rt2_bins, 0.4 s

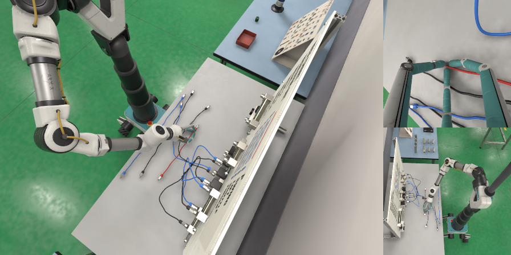R 488 -45 14, 27 63 -73, -28 -68 -68, 9, tips 0 -11 199, 10 5 199, -10 5 199. Base. Camera 709 -396 1038, -22 33 -92, 81 59 2

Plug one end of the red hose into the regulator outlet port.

0 128 128 127 128 128 128 235 128 141 123 113 119 121 143 120 121 128 128 128
